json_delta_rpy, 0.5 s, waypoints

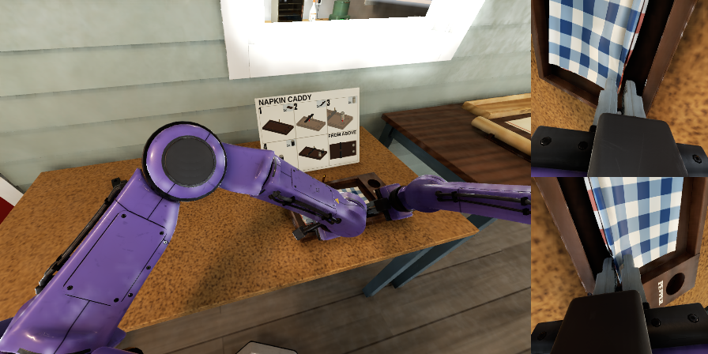R 590 -266 30, 43 20 -88, 80 36 47, 11. L 494 -71 33, 43 20 -88, -80 -37 -47, 11. Base. Camera 130 13 574, 70 12 -70, 17 -99 0

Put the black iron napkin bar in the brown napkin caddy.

{"right": {"position": {"x": -14.7, "y": -8.8, "z": 55.3}, "rotation": {"roll": -1.1, "pitch": 2.3, "yaw": 0.0}}, "left": {"position": {"x": -5.3, "y": 4.3, "z": 55.2}, "rotation": {"roll": -1.1, "pitch": 2.3, "yaw": 0.0}}}
